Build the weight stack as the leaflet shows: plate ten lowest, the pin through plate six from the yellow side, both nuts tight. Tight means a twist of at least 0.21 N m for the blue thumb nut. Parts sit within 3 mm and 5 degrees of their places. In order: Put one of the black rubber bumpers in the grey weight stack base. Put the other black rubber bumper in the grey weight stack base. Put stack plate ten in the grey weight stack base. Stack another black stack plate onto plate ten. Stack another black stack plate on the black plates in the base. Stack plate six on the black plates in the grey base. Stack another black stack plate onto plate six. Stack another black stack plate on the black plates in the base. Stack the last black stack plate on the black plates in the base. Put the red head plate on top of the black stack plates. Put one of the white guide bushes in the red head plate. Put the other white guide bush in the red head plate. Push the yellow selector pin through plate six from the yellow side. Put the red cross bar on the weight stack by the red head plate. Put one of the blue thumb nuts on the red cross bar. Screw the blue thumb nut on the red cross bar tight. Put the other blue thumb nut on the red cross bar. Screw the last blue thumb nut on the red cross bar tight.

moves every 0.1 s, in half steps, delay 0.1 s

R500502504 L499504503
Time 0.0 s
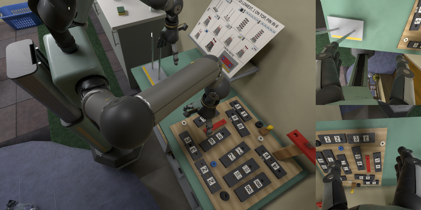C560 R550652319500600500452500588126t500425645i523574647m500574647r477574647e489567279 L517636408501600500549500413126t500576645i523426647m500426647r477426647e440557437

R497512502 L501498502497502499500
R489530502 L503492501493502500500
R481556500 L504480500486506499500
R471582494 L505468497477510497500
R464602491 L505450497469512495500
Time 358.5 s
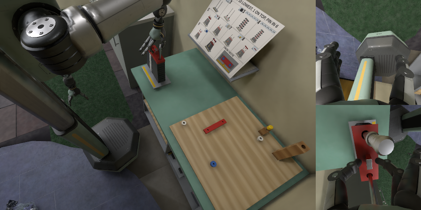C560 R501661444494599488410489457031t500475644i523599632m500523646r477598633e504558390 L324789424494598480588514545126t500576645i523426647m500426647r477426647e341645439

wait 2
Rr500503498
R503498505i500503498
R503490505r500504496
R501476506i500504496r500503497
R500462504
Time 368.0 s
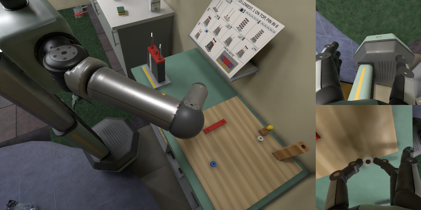C560 R544703344500600500401500484022t500479645i523585643m500518646r477589640e523588292 L324808424494598480588514545126t500576645i523426647m500426647r477426647e342663439

R454428567498486501500r500498501
R450428579498484501500r500495503
R448428580498482501500e509468518
R448428580498480501500e510464529
R450430579498480501500
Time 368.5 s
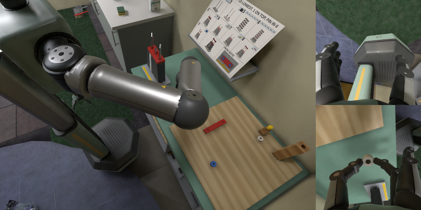C560 R531683362500600500405500470022t500479645i523585642m500518646r477583643e526581302 L324808424494598480588514545126t500576645i523426647m500426647r477426647e342663439

R449432582500480500500e510452543
R450432584500480500500e507432554
R450432584498480501500e503426559
R451434581498480501500e493420562
R449432582498480501500e490428557
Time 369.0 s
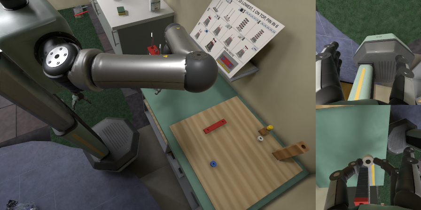C560 R517663384501600500412501453022t500479645i523585642m500518646r477582644e528565324 L324808424495598480588514545126t500576645i523426647m500426647r477426647e342663439

R449432582500482500500e481428558
R450436584501482502500e474426558
R451436585501480502500e470432558
R453438589498480501500
R455440595498480501500e460440561
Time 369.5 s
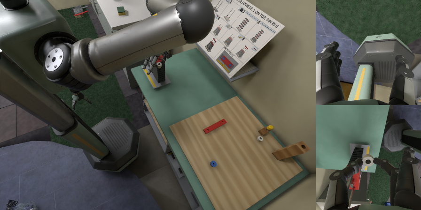C560 R503645406501600500422501437022t500479645i523586642m500518646r477582644e521548346 L324808424495598480588514545126t500576645i523426647m500426647r477426647e342663439

R459444599500480500500e449436563
R462450604500480500500e447446562
R468460606500480500500e450464565
R473466610500480500500e449476566
R480474615501480502500e443482569
